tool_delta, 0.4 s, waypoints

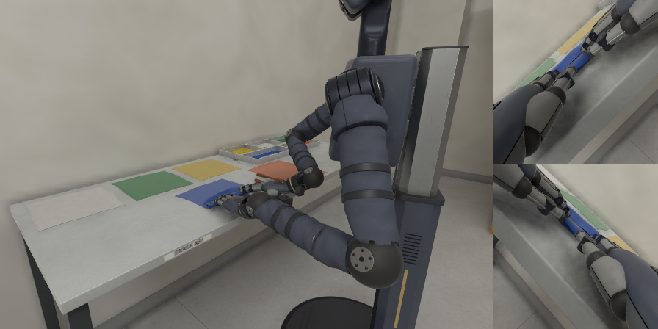R 56 448 932, -39 91 13, -86 -41 31, 30, tips 55 104 75, 27 143 97, 4 154 101, -18 145 97, -40 123 85. L -36 447 825, -20 91 36, 43 41 -80, 30, tips 56 -104 75, 27 -143 97, 5 -153 102, -18 -145 97, -40 -122 85. Base. Camera 1211, 0 29 96, 100 0 0

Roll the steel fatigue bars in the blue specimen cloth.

R494513506500500500499t500500499i500500500m500498501r500500500l500500500 L496486506500500500499t500499500i500500500m500500500r500500500l500500500
